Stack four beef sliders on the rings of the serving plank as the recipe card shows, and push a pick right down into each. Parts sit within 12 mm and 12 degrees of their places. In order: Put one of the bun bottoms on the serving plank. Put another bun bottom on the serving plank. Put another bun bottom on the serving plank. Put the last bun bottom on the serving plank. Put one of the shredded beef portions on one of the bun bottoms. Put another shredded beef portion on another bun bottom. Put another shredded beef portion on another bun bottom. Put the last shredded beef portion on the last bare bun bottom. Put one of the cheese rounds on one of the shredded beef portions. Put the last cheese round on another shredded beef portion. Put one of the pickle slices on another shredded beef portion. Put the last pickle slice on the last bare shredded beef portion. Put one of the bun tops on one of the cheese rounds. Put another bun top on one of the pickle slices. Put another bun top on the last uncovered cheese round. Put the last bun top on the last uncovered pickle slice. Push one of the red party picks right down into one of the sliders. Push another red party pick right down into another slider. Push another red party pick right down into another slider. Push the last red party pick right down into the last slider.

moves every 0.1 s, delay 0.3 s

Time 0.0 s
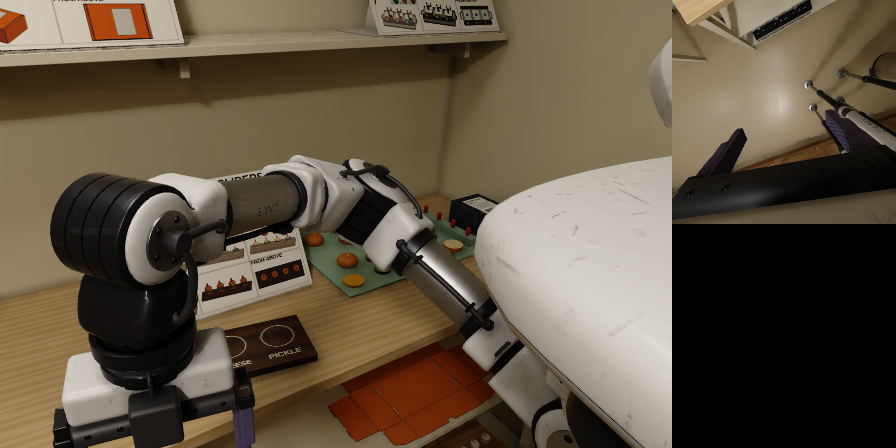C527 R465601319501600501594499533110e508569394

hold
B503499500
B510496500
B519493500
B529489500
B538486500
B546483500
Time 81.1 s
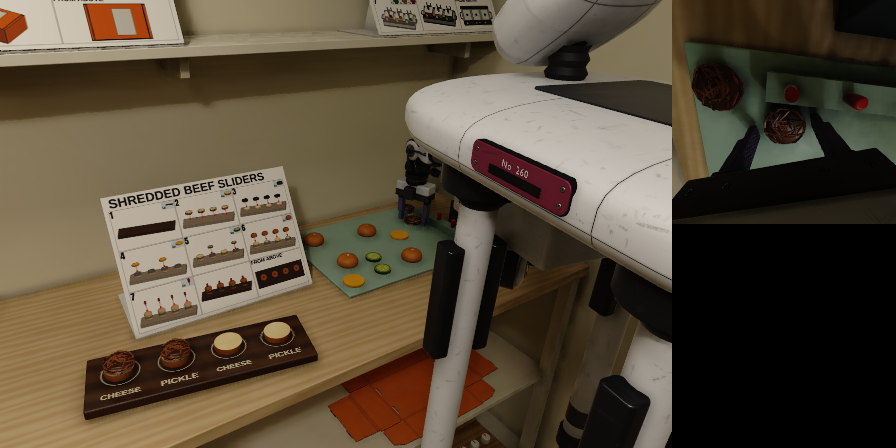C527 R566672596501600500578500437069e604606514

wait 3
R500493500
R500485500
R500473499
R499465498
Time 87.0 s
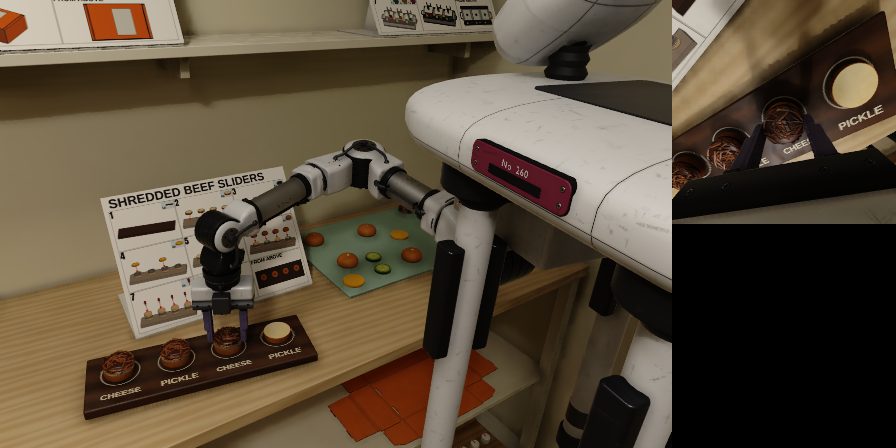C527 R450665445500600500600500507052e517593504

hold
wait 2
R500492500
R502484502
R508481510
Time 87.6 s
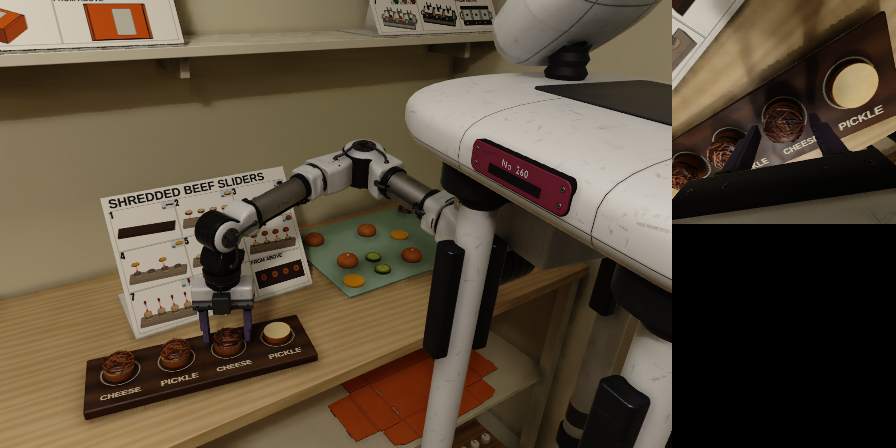C527 R450665445500600500600500507067e517593504

R514483518
R522487527
R528490535
R532494540501501500500
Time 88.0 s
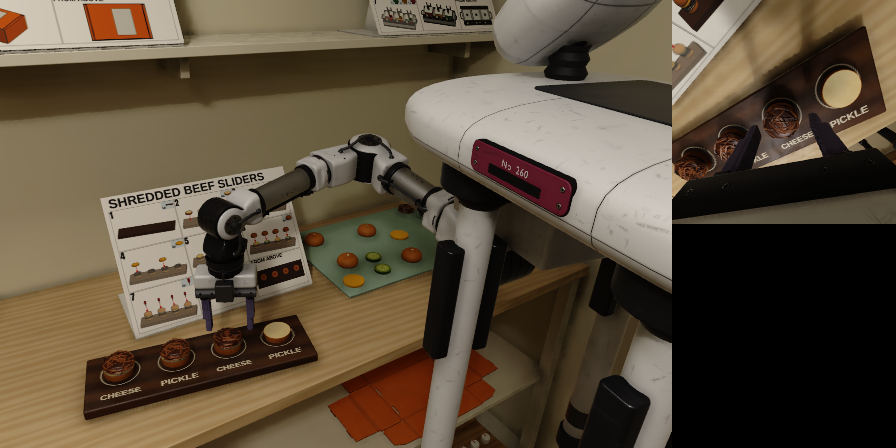C527 R452658447500600500600500507067e520590505

R533497542502502499500
R534499543502503499500
R534500543502503499500
R534500543502503499500
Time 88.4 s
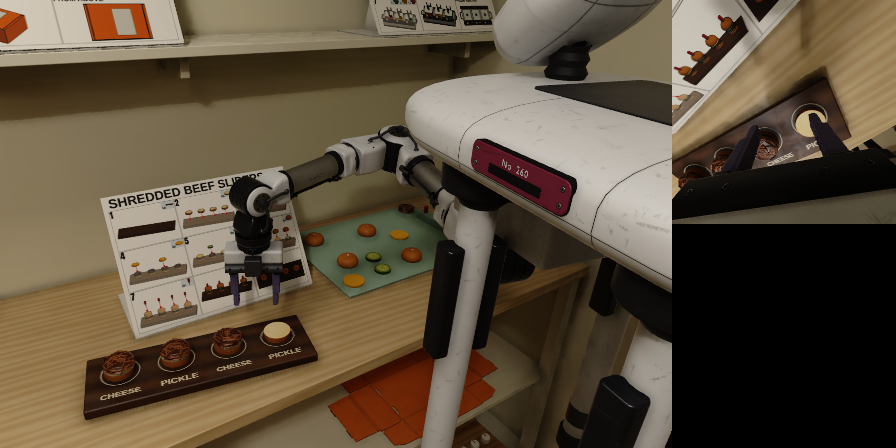C527 R465654463500600501600500506067e536588513

R534500544502503499500
R534500544502504500500e547503502
R533500544502504500504
R533500544502503499500
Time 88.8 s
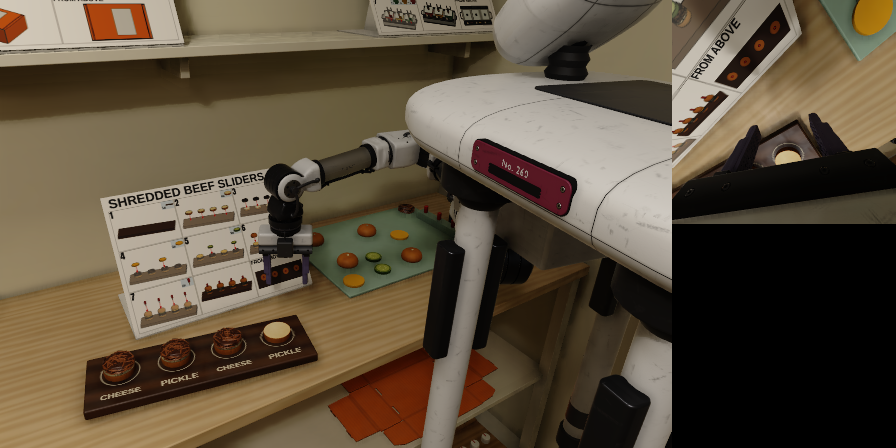C527 R479654483501600503600499502067e557587518

R533500545503503499500
R532500545503503499497
R532500545502503499500
R532500545502503500500
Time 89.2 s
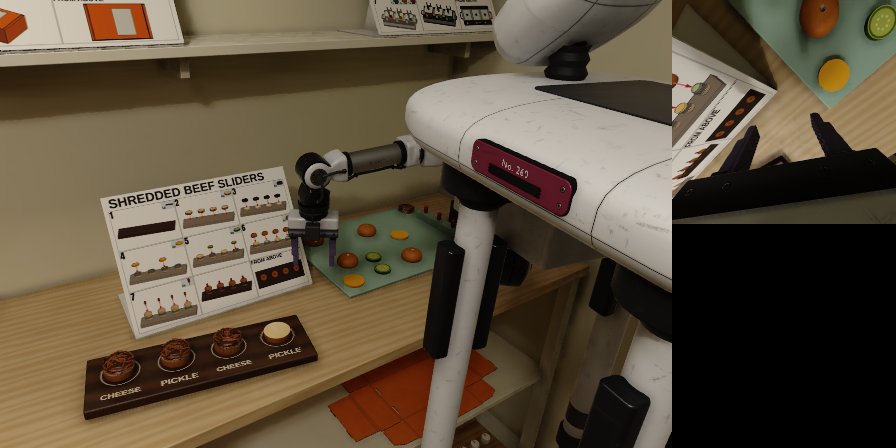C527 R495654505501600507600499496071e583587518

R532500545502504500500
R532500545502504499500
R531500545503503499500
R531500545503503500500
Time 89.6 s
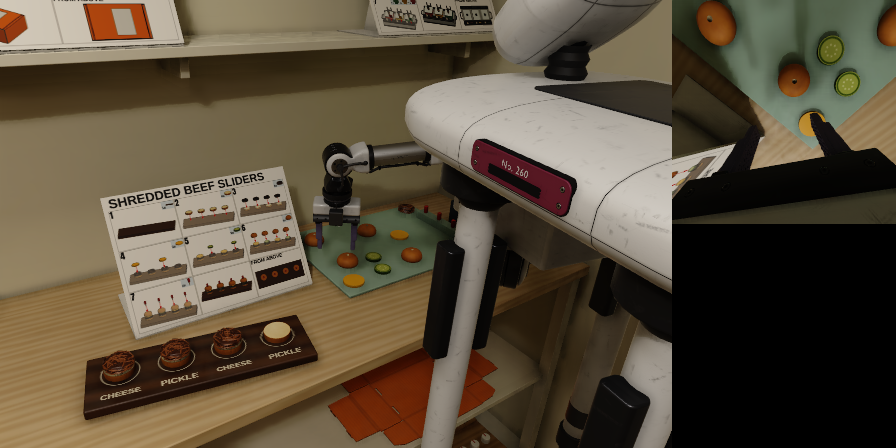C527 R507654523502600509600499492068e594588516

R531500546502503500500
R531500546502503499500
R530500546503503499504
R530500546503504499500
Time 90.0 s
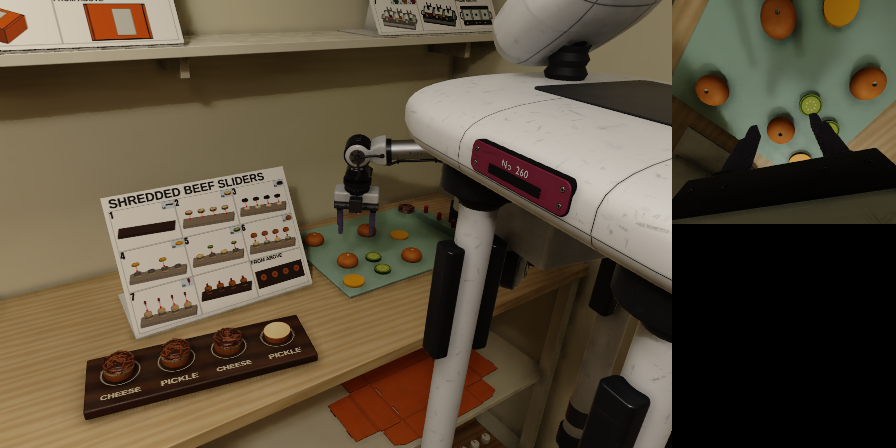C527 R520654543502599512599499486068e604589512

R530500546502504500500
R529500547502503500500
R529500547503503500500
R528500546503503499500
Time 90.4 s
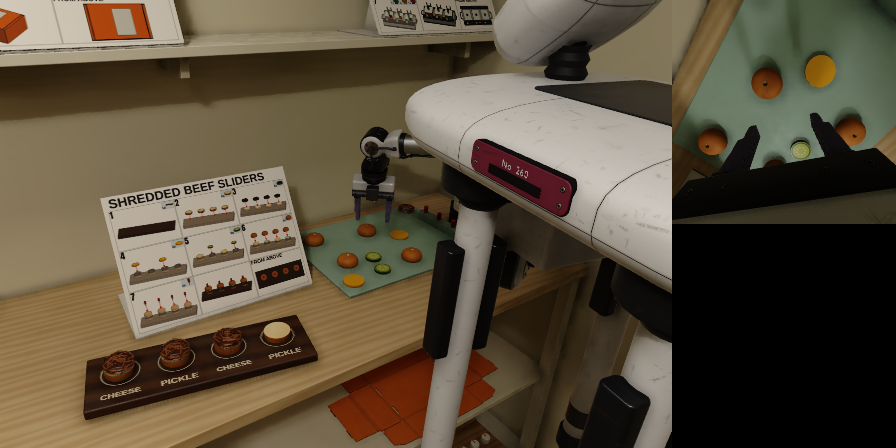C527 R532654564504599515598499481072e608590511

R528500547503503499500
R528500547503503500500
R528501547502503500503
R527503547502503499500
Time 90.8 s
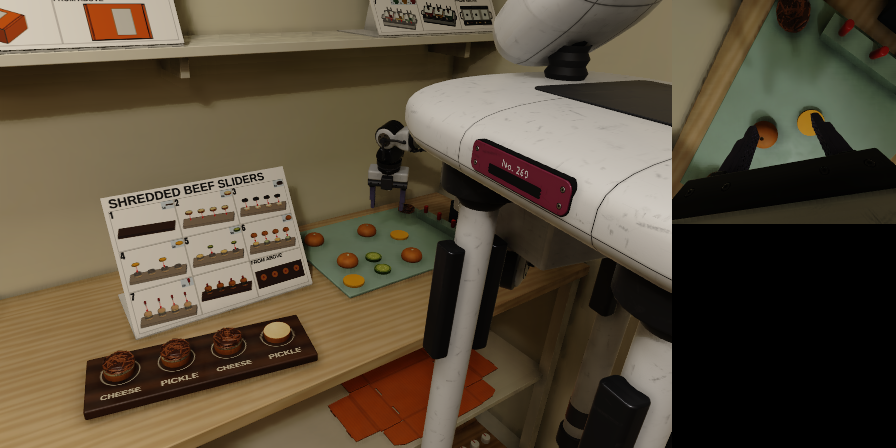C527 R545654584505598517597499477072e608592512

R526506545502502499500
R522509540502501500496
R518513532
R511515521
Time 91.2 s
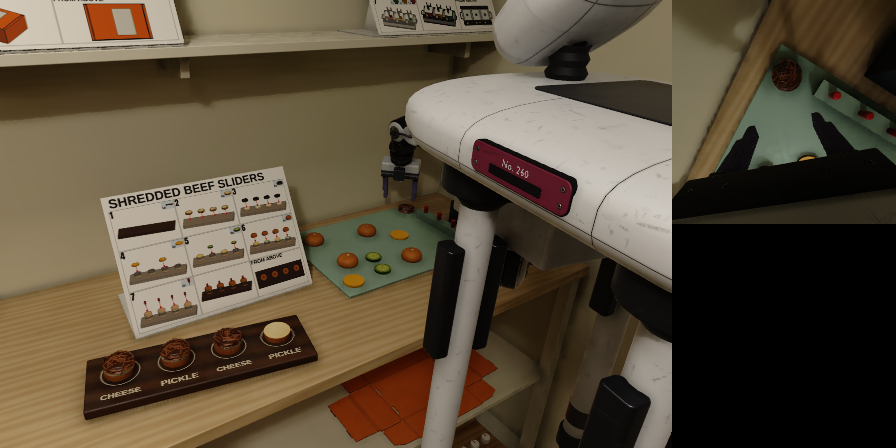C527 R557655605506598519596499473075e600596515

R505515512501500499505
R502509505
R500504501
hold
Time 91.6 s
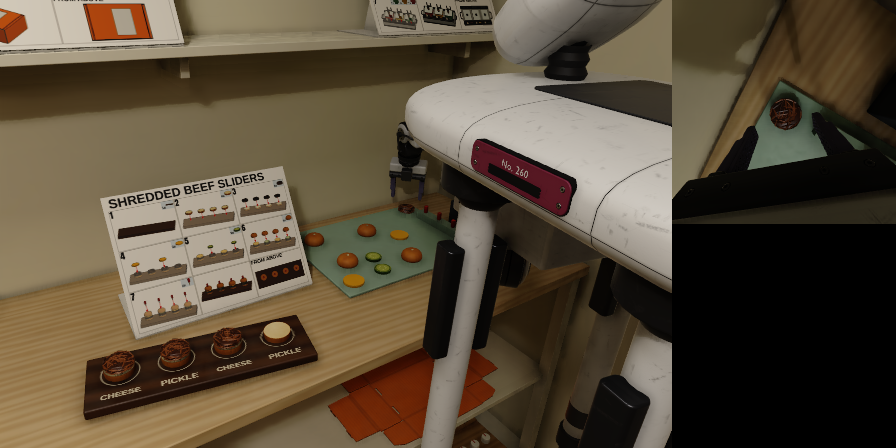C527 R563661618506598520596500472070e588602519

hold
hold
hold
R500506500
R500512500
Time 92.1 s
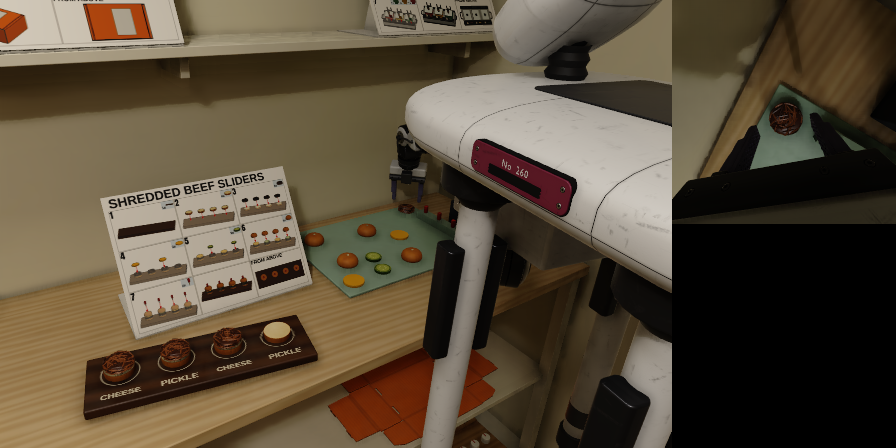C527 R564663618507598521596499472070e586603520

R501515501
R501513501
R500511500
R500509499
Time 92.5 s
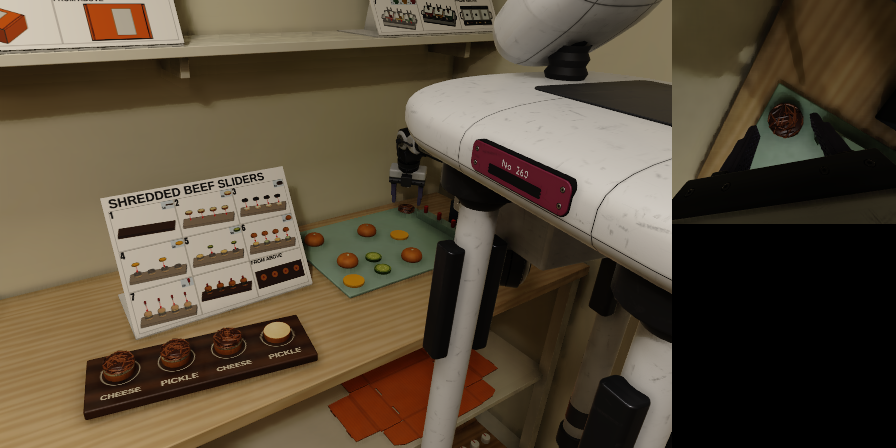C527 R564666618506598521596500472070e586605520

R500506500
R500503500
R500501500
hold
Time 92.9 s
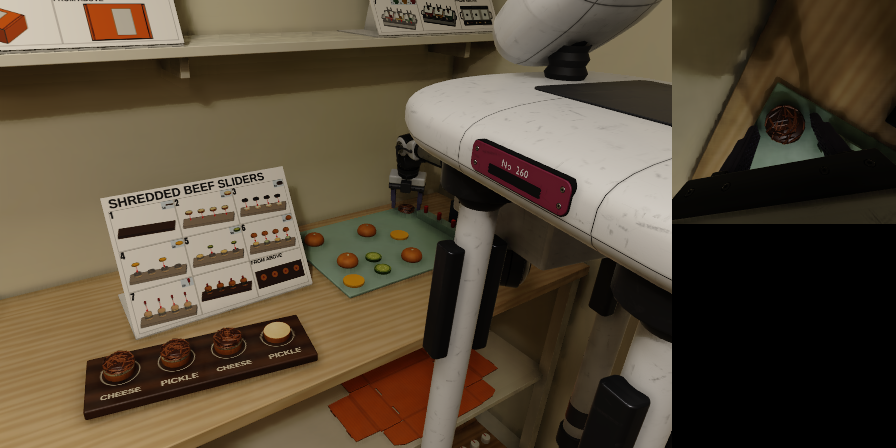C527 R564671618507598521596499472070e586607520

R500500500500500500479
hold
hold
hold
hold
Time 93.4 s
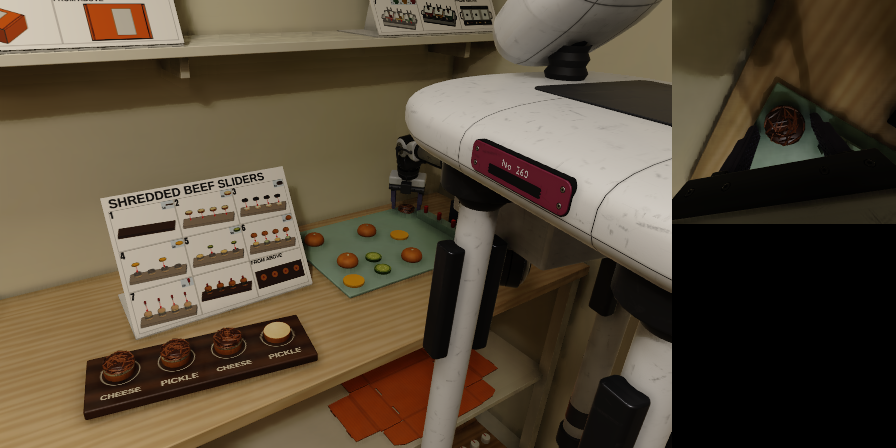C527 R564671618507598521596499472070e586608520

hold
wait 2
R501494500
R500486499
R498476496
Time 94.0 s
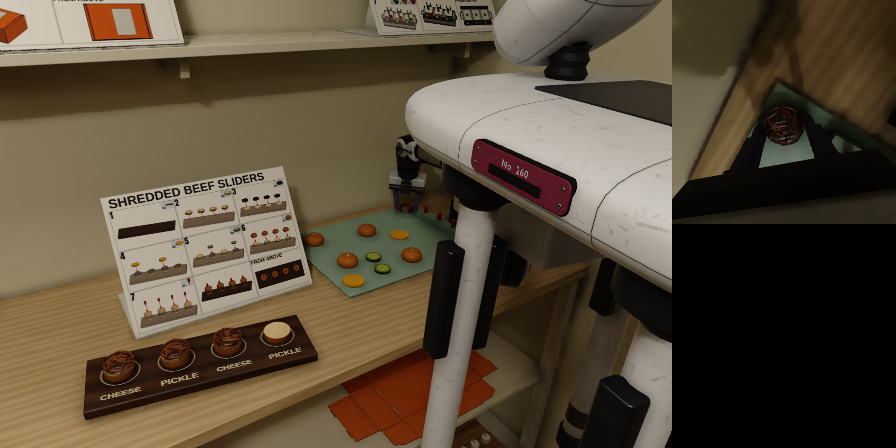C527 R564671618507598521596499472052e586607520

R496471493
R493472487
R489476482
R485480476
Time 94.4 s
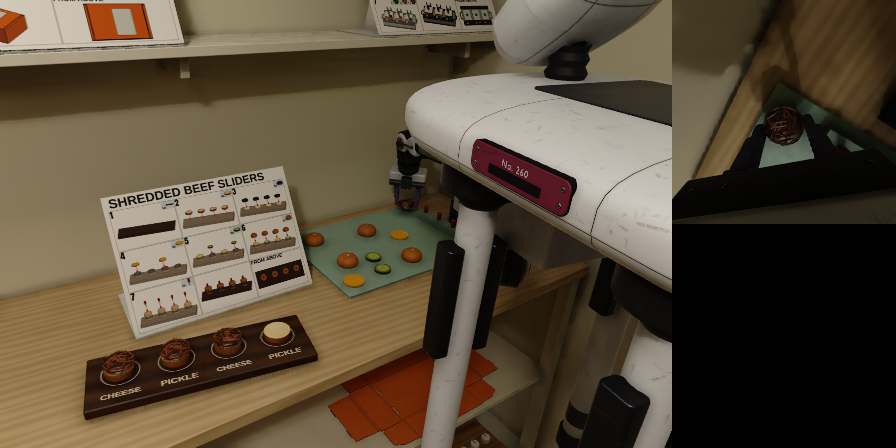C527 R564665618507598521596500472052e588604520

R482484471500499501500
R480488465500498501500
R477492461499497500500
R474496457499497500500
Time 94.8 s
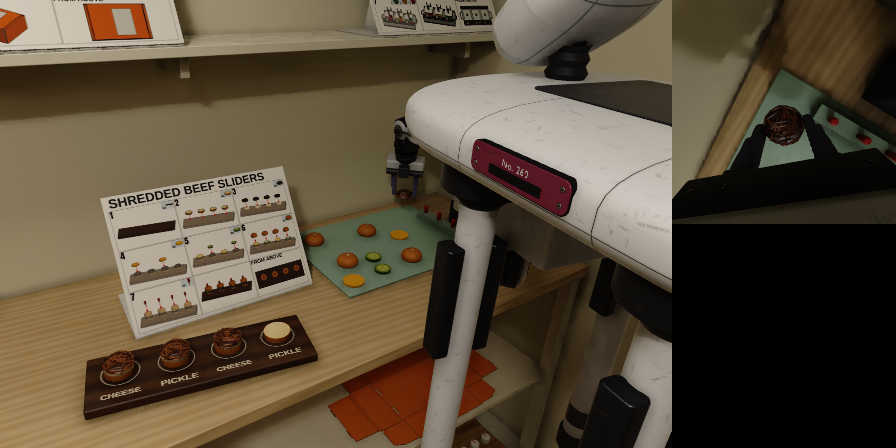C527 R559655610507597521596499472052e596597517

R472499454499497500500e516494491
R471500452499496501500e514496492
R471500452499496501500e511495493
R471500451499497500500
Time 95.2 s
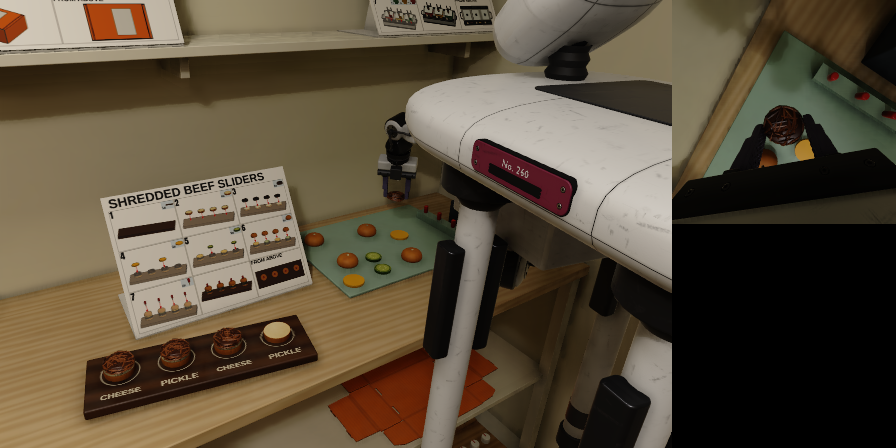C527 R550651593506597522597500476052e606591512

R471500451499497500500
R471501452499496500500
R471501452499496500500
R470500451499496500500
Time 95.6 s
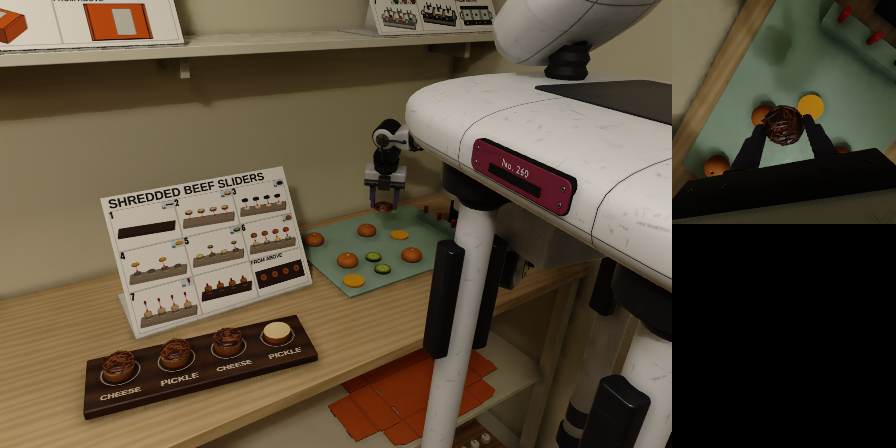C527 R538651571505597522598500481052e611589509

R470500451499496500500
R471500451500497501500
R471500451500497501500
R471500451499496500500
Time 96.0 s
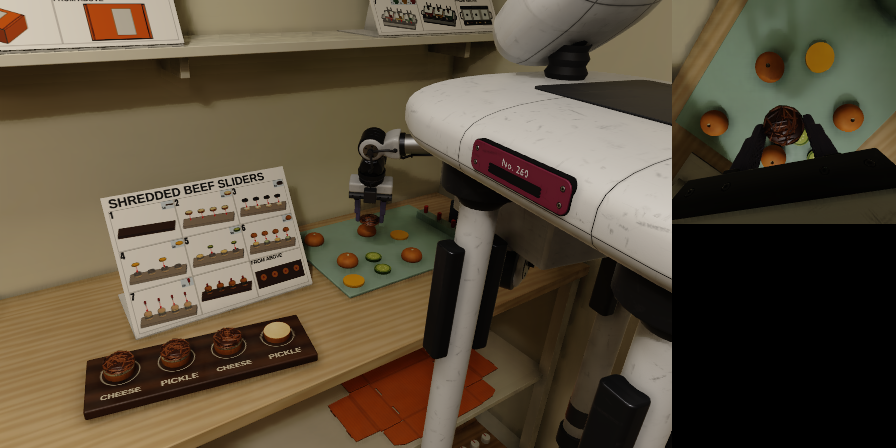C527 R527651550504598522599499486052e610585509

R471500452499496500500
R471500452499496500500
R471500452499497500500
R471501451500497500500
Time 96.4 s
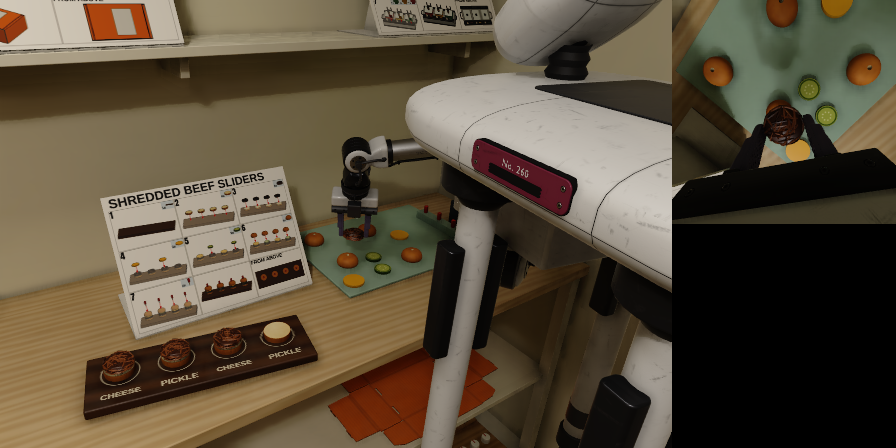C527 R515651528502598522600500492052e603583511

R471501451500496500500e460499510
R472500452499496500500
R472500452499496500500
R471500451500496500500
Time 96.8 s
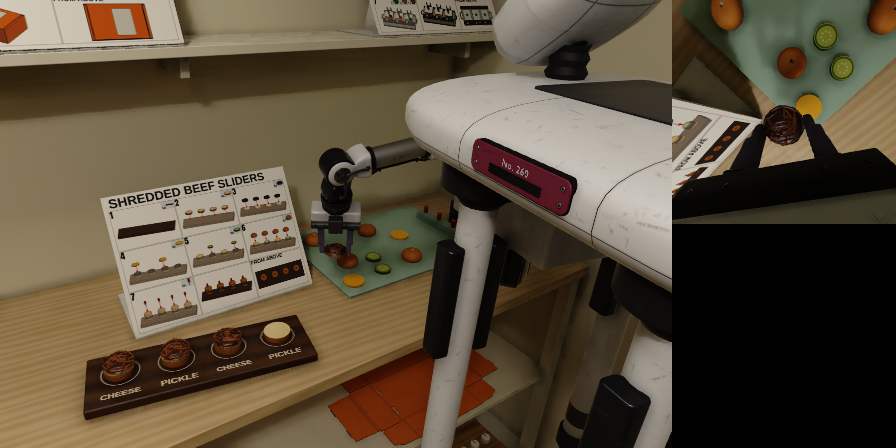C527 R501651504501597522600499497052e584580516

R471500451500497501500
R472501451499497501500
R472502452499497500500
R473504454
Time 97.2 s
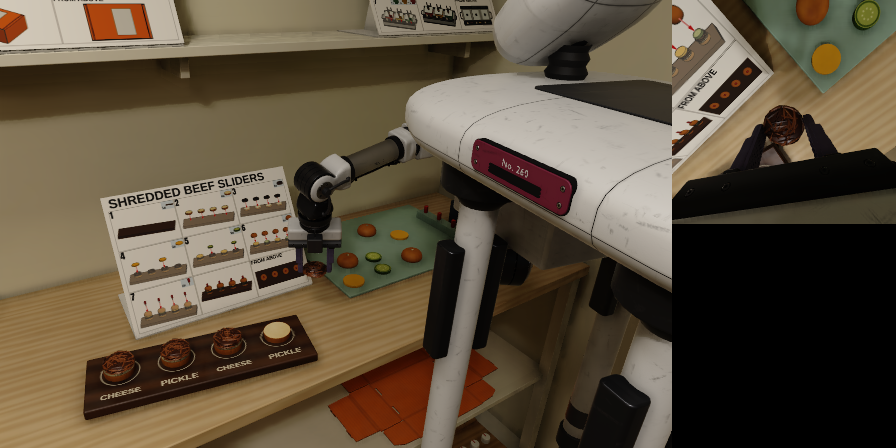C527 R491651485500597522600499503052e567579517

R475506457499499500500
R482509468
R489511481500499501500
R495508492
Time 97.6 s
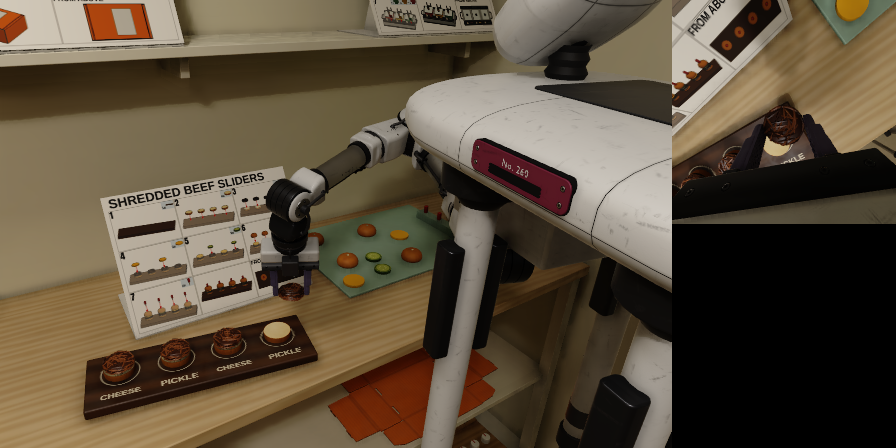C527 R479652464499598522600499506052e543578513

hold
R500500500
hold
R500501500
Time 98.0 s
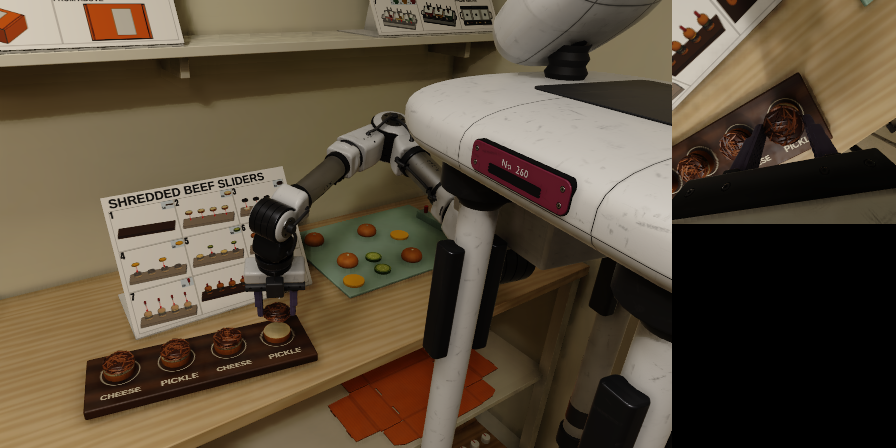C527 R474656454498598522600500507052e532580509

R500506500
R499511500
R499513500
R500513500
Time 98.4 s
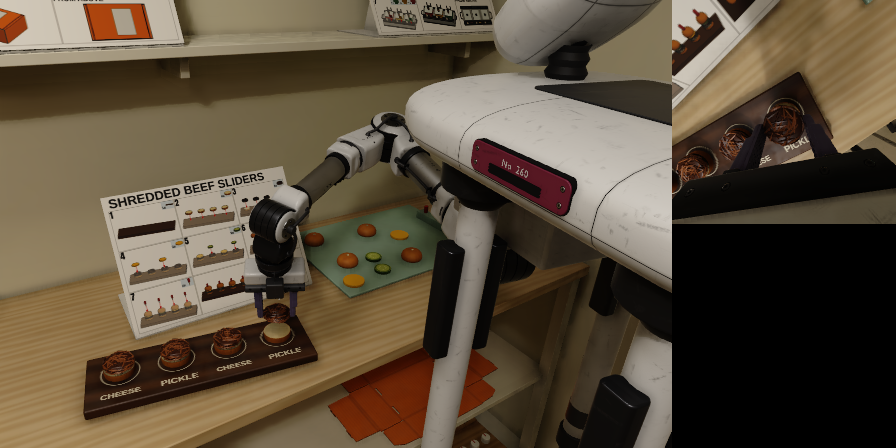C527 R474656454498598522600500507052e532580509

R500511500
R500508500
R500505500
R500503500500500500514
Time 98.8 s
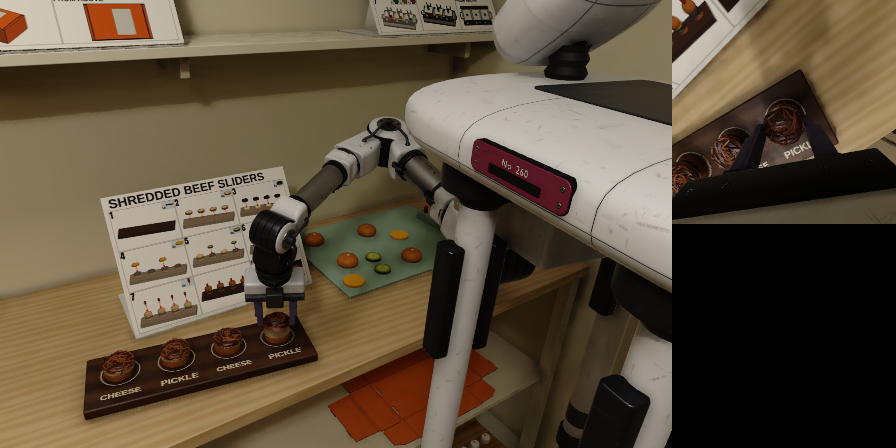C527 R474662454498598522600500507052e530582509

R500502500
hold
hold
hold
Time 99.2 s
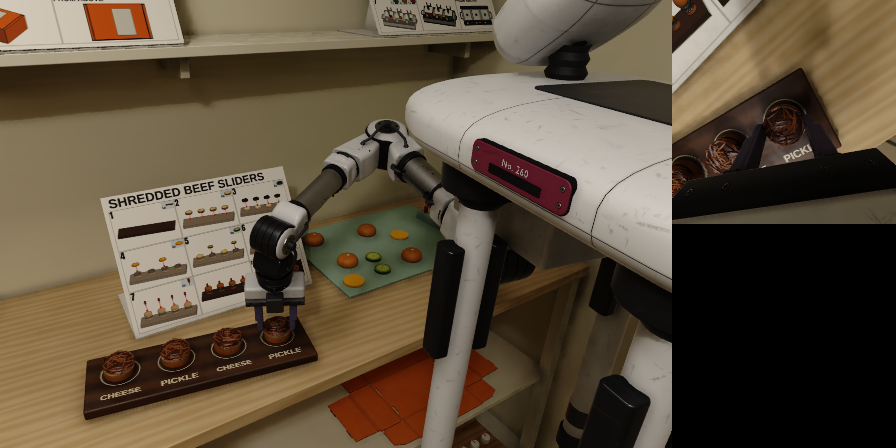C527 R474664454498598522600500507052e530584509

hold
R501492501
R502485502
R506482508
R512484515499499499500
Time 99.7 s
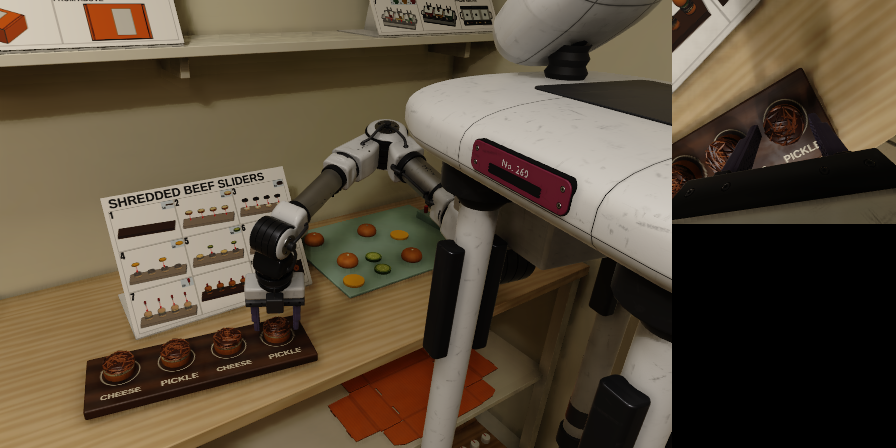C527 R474664454498598522600500507066e530584509

R520487525498496499500
R526490532497493499505
R530494537496491499500
R532497539496489499503
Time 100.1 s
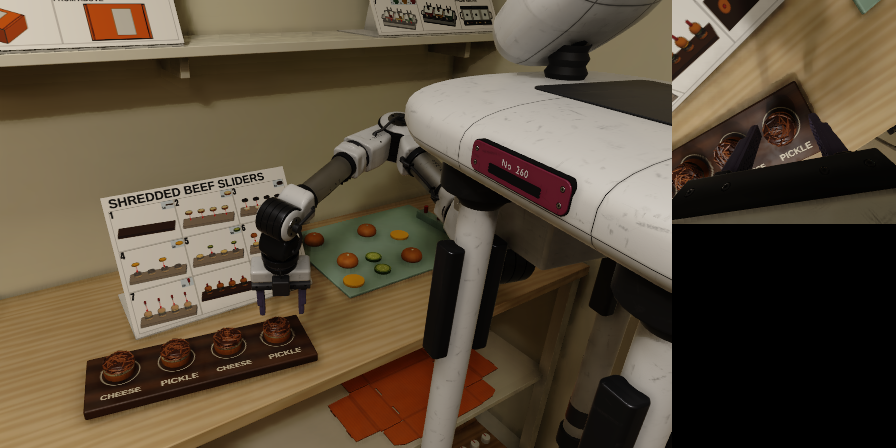C527 R477656459499598521600499509066e536580511

R533499540495488498500
R533499540495488498500
R533501540495489498500
R533502540495489498500
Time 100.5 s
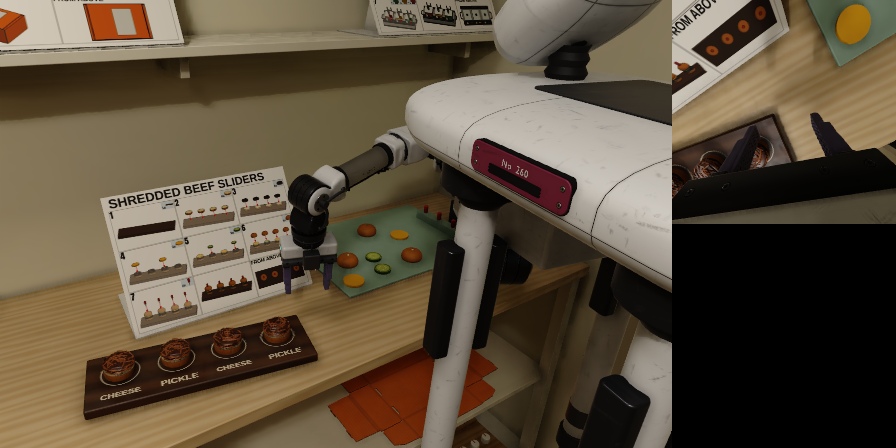C527 R490654475497599514597499524071e561581517

R532504539495488498500
R531506538496488498500
R527509533497491499500
R522512526498493499500
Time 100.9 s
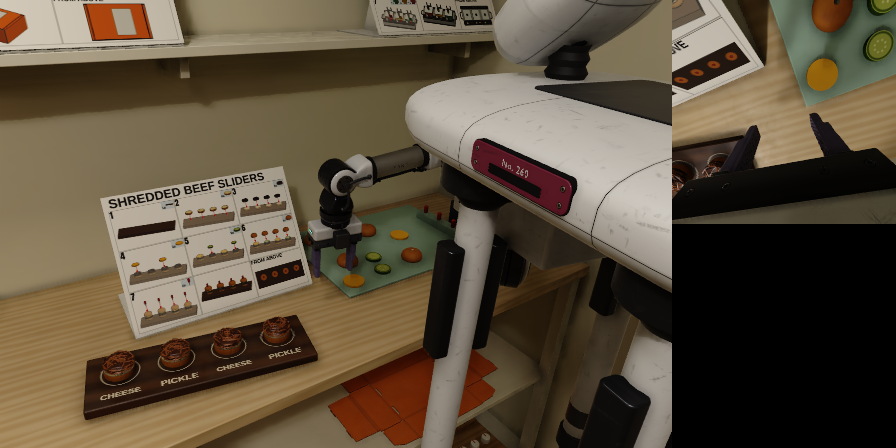C527 R504654493499600505592499540069e588587517

R515515517499496499504e514514496
R508515510
R503509505
hold
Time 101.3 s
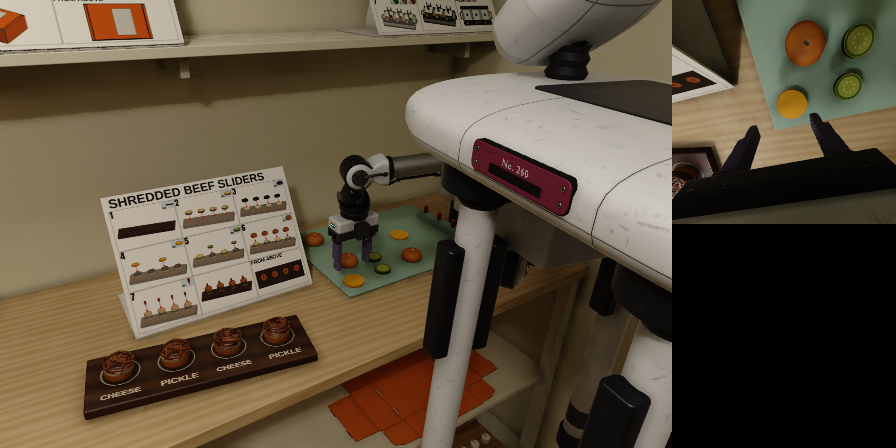C527 R515659506500600500585500552069e604592513

R500500499500499500497
hold
hold
hold
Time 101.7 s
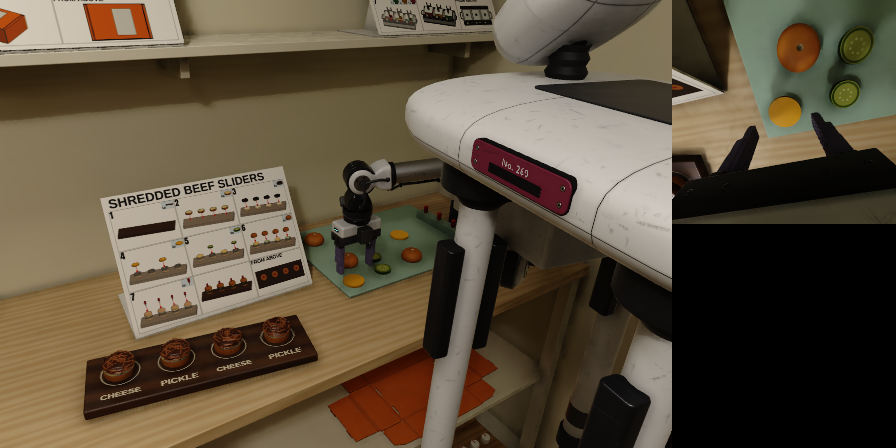C527 R516662508500600500585500552073e606596513

hold
hold
hold
R500507502
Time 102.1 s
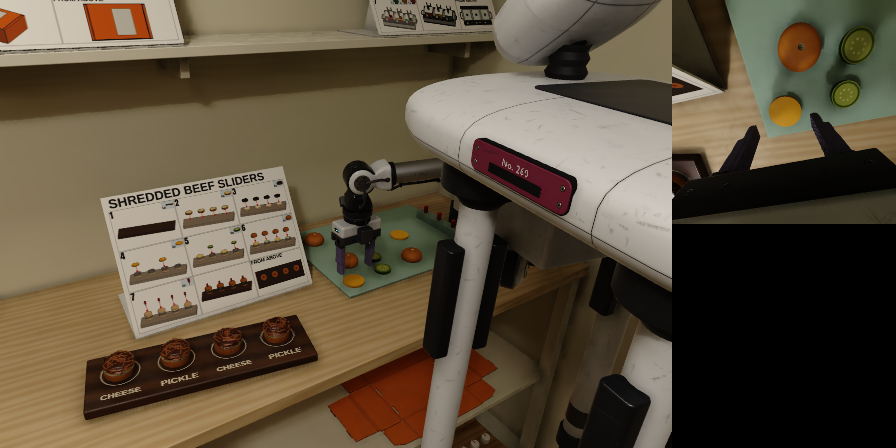C527 R516662508500600500585500553071e606596513

R500514503
R500517502
R501517501
R500514501
R500510500
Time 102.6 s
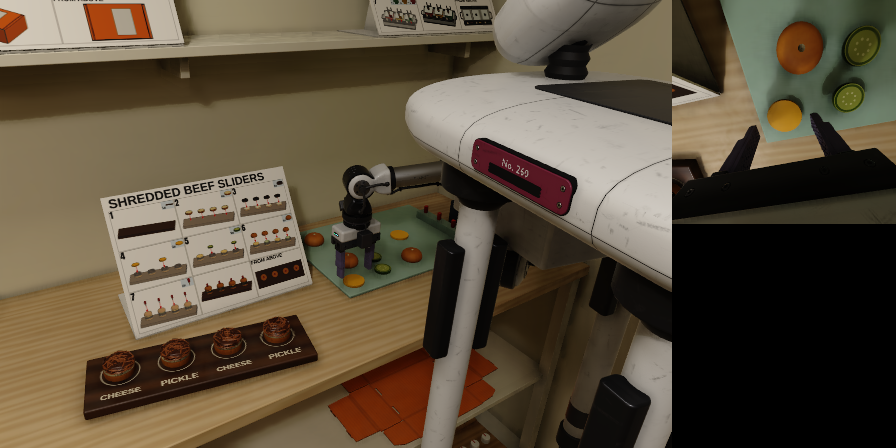C527 R516666509500600500585500553071e606597513

R500506500
R500504500
hold
hold
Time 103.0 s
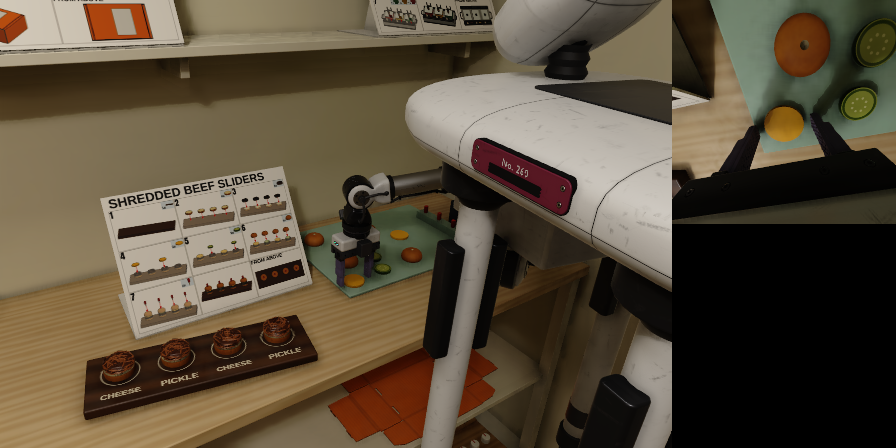C527 R516672509500600500585500553071e605600514

R500500500500500500479
hold
hold
hold
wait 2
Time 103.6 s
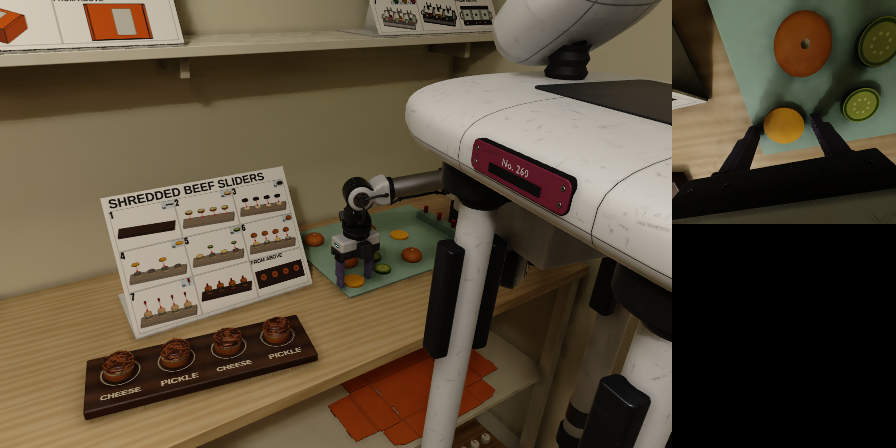C527 R516672509500600500585500553071e605601514

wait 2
R500493500
R500485499
R498476498
R495470497
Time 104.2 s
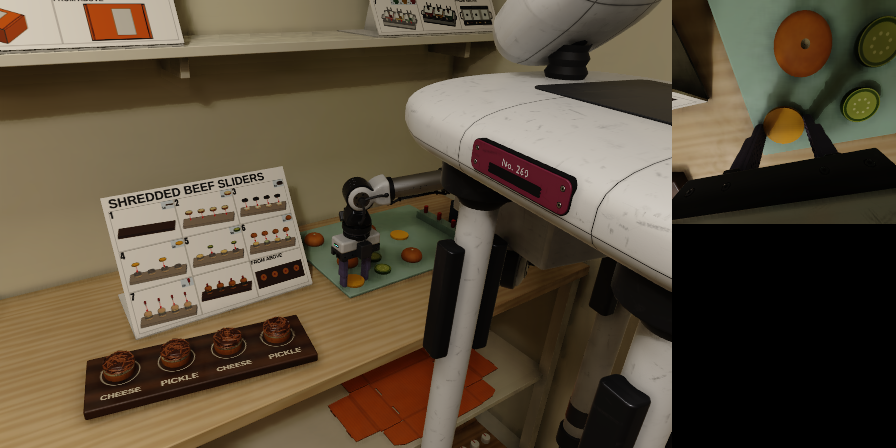C527 R516672509500600500585500553052e605601514

R491470494
R487473491
R482476488
R478480484
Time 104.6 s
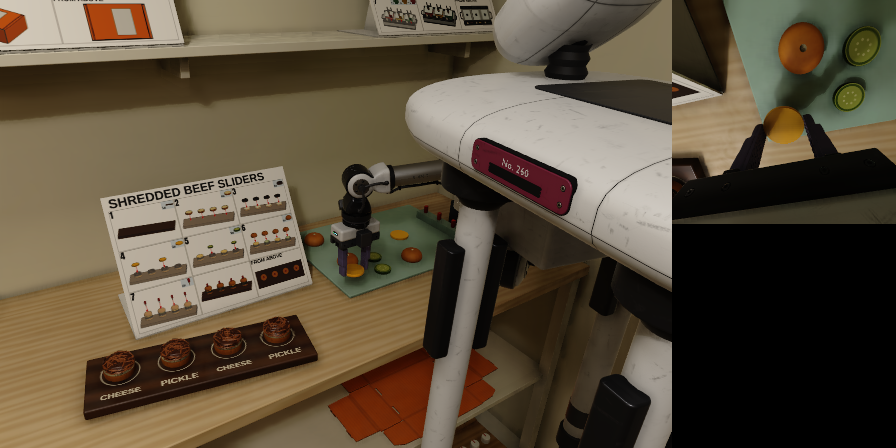C527 R515663508500600500585500553052e605596513

R474484482
R470488480
R465492476
R462495473
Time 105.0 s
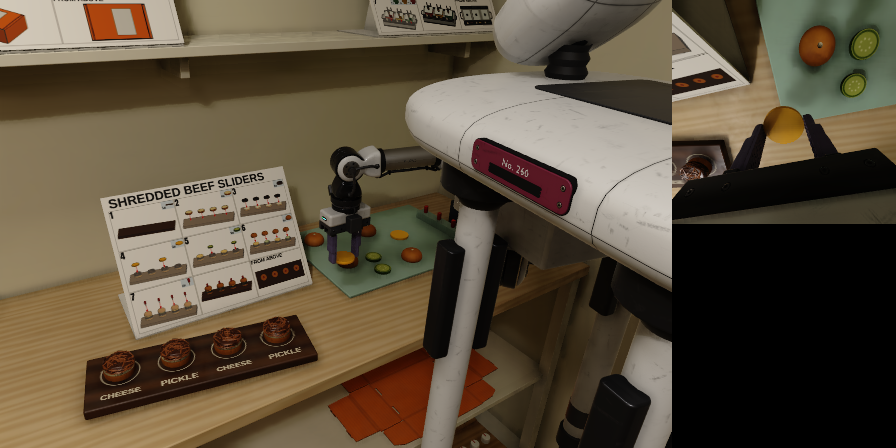C527 R508652503500600500585500553052e597590515

R458498471
R456500470
R456500470
R456500469
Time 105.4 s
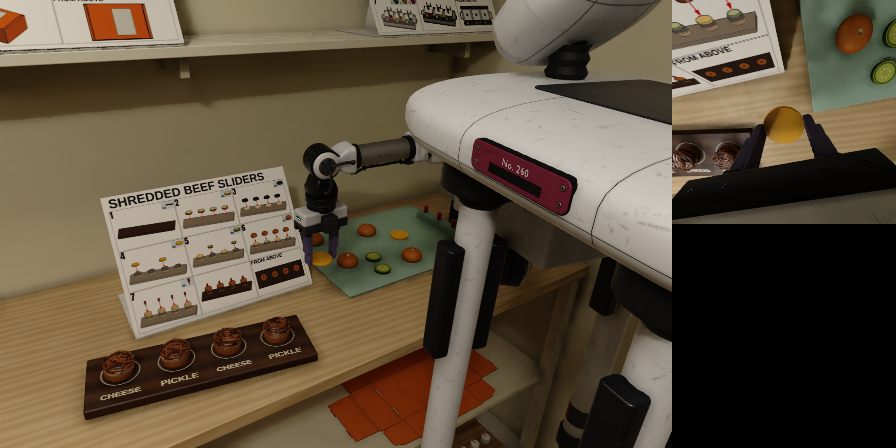C527 R493648492500600500585500553052e579586519

R456500469
R455500469499500500500
R455500469
R456500469
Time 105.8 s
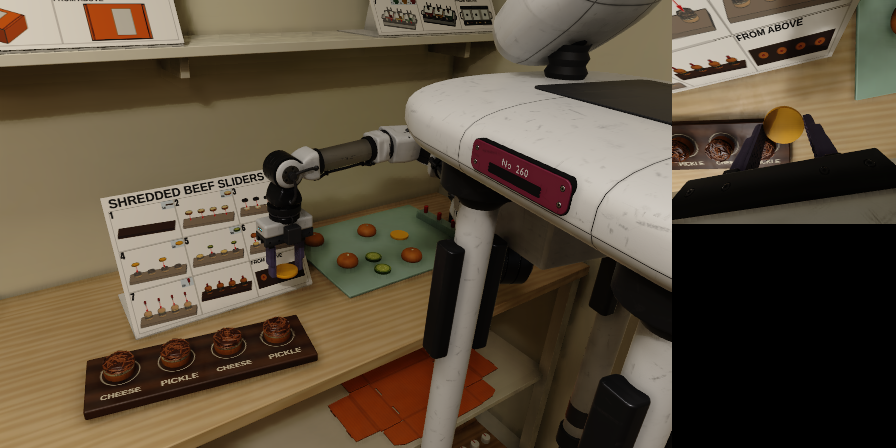C527 R474648478501600500585499553052e555585518

R456500470
R456500470500500501500
R456500469
R455500469
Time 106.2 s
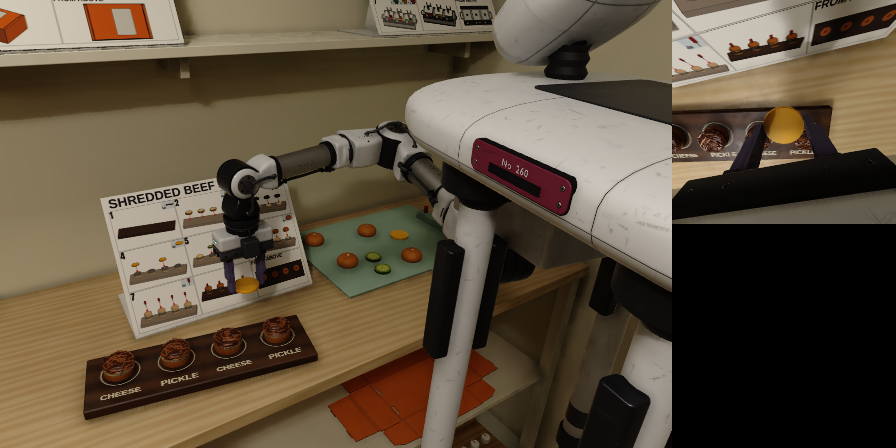C527 R455648464501600500585499553052e532585510

R455500470
R455500470
R456501470
R456503470
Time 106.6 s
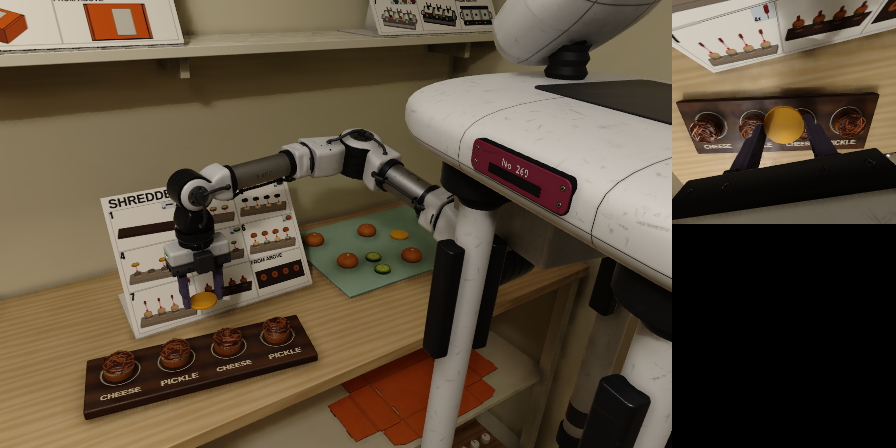C527 R436648450501600500585499553052e512587498

R457505472
R461507474
R472510481
R483511490
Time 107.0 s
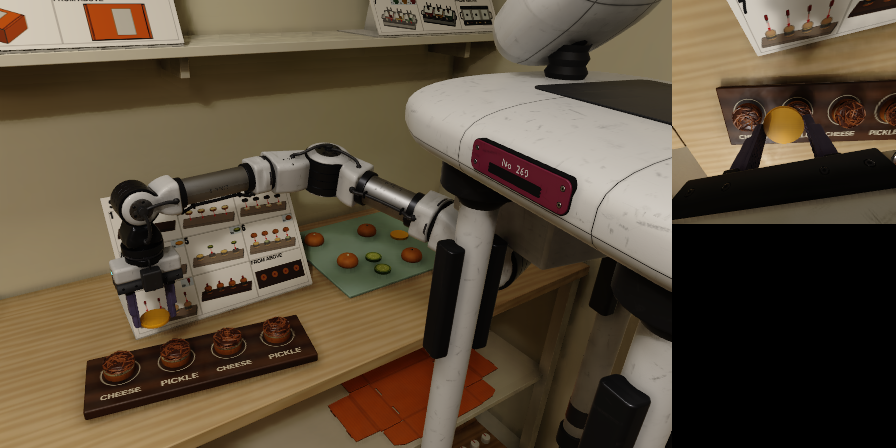C527 R417649436501600500585499553052e495590480

R492507497
hold
hold
R500500501
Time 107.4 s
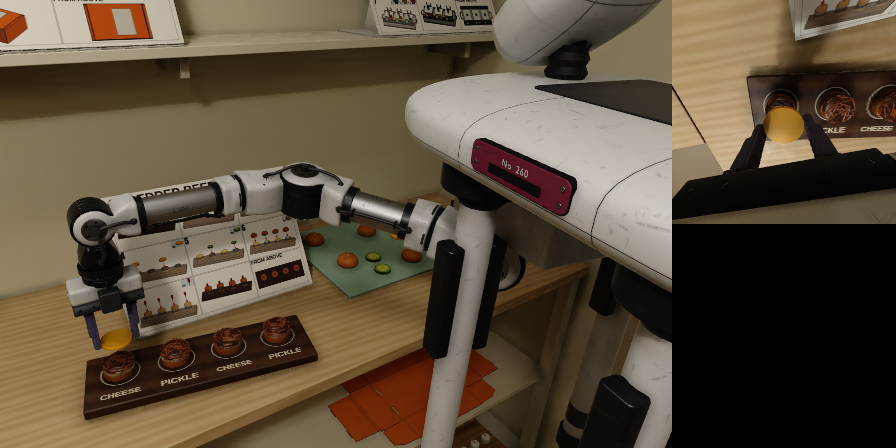C527 R404652427501600500585499553052e486594464

R500501500
R500507500
R500512500
R500514501
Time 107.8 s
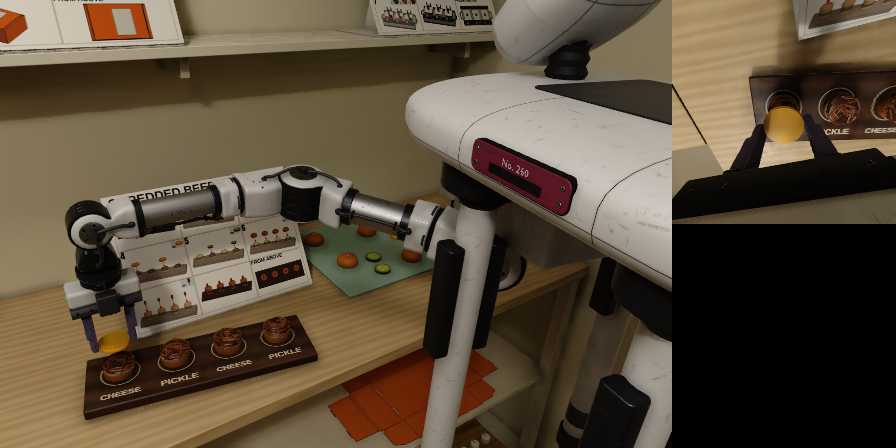C527 R404653427500600500585500553052e486594464

R500514501
R500512500
R500509499
R500505500
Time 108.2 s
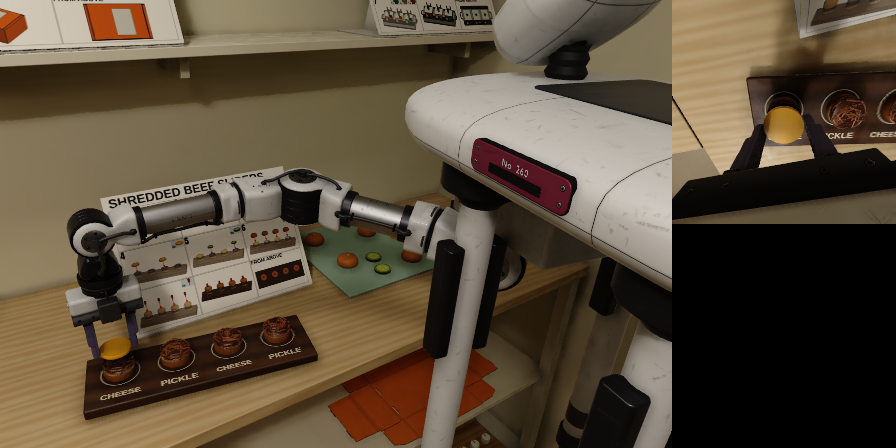C527 R404657427500600500585500553052e486597464

R500503500500500500514
R500502500
hold
hold
